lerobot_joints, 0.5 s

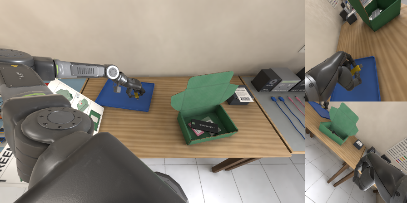R joints 68 92 -78 94 136 -51 -68, 401 -441 982, 13 16 -98, 63 75 21, 0, tips 16 41 106, 19 50 107, 7 45 63, -10 43 56, -22 41 51. L joints 56 91 -84 104 108 -29 -39, 368 431 861, 0 0 -100, -82 57 0, 7, tips 18 -31 106, 18 -61 108, 6 -45 63, -10 -42 56, -22 -42 51. Torso joints 328. Base. Head 39 50. Camera 58 48 1414, 48 40 -78, 63 -78 -1
{"right_j1.pos": 67.9, "right_j2.pos": 92.1, "right_j3.pos": -77.8, "right_j4.pos": 94.2, "right_j5.pos": 135.6, "right_j6.pos": -51.4, "right_j7.pos": -68.5, "right_grip.pos": 0, "right_thumb_x.pos": 16.1, "right_thumb_y.pos": 40.8, "right_thumb_z.pos": 106.0, "right_index_x.pos": 19.4, "right_index_y.pos": 50.1, "right_index_z.pos": 107.3, "right_middle_x.pos": 6.7, "right_middle_y.pos": 44.8, "right_middle_z.pos": 62.7, "right_ring_x.pos": -10.0, "right_ring_y.pos": 42.7, "right_ring_z.pos": 55.9, "right_little_x.pos": -22.0, "right_little_y.pos": 41.4, "right_little_z.pos": 50.5, "left_j1.pos": 56.0, "left_j2.pos": 90.8, "left_j3.pos": -84.0, "left_j4.pos": 103.7, "left_j5.pos": 108.2, "left_j6.pos": -28.7, "left_j7.pos": -38.7, "left_grip.pos": 7, "left_thumb_x.pos": 17.9, "left_thumb_y.pos": -31.3, "left_thumb_z.pos": 106.4, "left_index_x.pos": 18.3, "left_index_y.pos": -61.1, "left_index_z.pos": 108.1, "left_middle_x.pos": 6.2, "left_middle_y.pos": -45.3, "left_middle_z.pos": 62.5, "left_ring_x.pos": -10.4, "left_ring_y.pos": -42.2, "left_ring_z.pos": 56.2, "left_little_x.pos": -22.0, "left_little_y.pos": -41.9, "left_little_z.pos": 51.0, "t1.pos": 328.1, "forward.pos": 0.0, "left.pos": 0.0, "turn_left.pos": 0.0, "pan.pos": 39.2, "tilt.pos": 50.5}

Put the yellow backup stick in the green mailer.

{"right_j1.pos": 67.8, "right_j2.pos": 92.1, "right_j3.pos": -77.8, "right_j4.pos": 94.3, "right_j5.pos": 135.6, "right_j6.pos": -51.4, "right_j7.pos": -68.5, "right_grip.pos": 0, "right_thumb_x.pos": 20.2, "right_thumb_y.pos": 57.9, "right_thumb_z.pos": 94.3, "right_index_x.pos": 23.4, "right_index_y.pos": 33.8, "right_index_z.pos": 95.6, "right_middle_x.pos": 6.6, "right_middle_y.pos": 44.8, "right_middle_z.pos": 62.4, "right_ring_x.pos": -10.1, "right_ring_y.pos": 42.8, "right_ring_z.pos": 55.8, "right_little_x.pos": -21.7, "right_little_y.pos": 41.4, "right_little_z.pos": 50.5, "left_j1.pos": 56.9, "left_j2.pos": 91.7, "left_j3.pos": -82.7, "left_j4.pos": 104.7, "left_j5.pos": 107.9, "left_j6.pos": -30.8, "left_j7.pos": -37.5, "left_grip.pos": 0, "left_thumb_x.pos": 18.3, "left_thumb_y.pos": -33.3, "left_thumb_z.pos": 104.1, "left_index_x.pos": 19.2, "left_index_y.pos": -55.3, "left_index_z.pos": 105.6, "left_middle_x.pos": 6.3, "left_middle_y.pos": -44.5, "left_middle_z.pos": 63.1, "left_ring_x.pos": -10.6, "left_ring_y.pos": -42.4, "left_ring_z.pos": 56.1, "left_little_x.pos": -21.6, "left_little_y.pos": -41.9, "left_little_z.pos": 50.9, "t1.pos": 328.1, "forward.pos": 0.0, "left.pos": -0.2, "turn_left.pos": 0.0, "pan.pos": 39.2, "tilt.pos": 50.5}
